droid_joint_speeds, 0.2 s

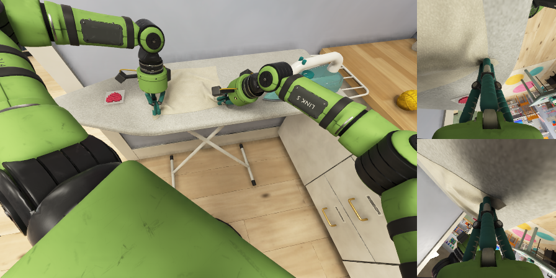R joints 82 -8 -92 61 -83 46 -111, 501 253 896, 7 66 -75, -7 -75 -66, 4. L joints -27 109 11 110 106 -81 -5, 335 412 893, -24 0 -97, -46 -88 12, 2. Torso joints 675. Camera 106 38 1331, 45 31 -84, 56 -83 0

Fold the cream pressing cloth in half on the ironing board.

[0.00, -0.01, 0.00, -0.01, 0.00, 0.00, -0.01, 1.00, -0.01, -0.01, -0.01, -0.01, -0.01, 0.01, -0.01, 1.00, 0.000]
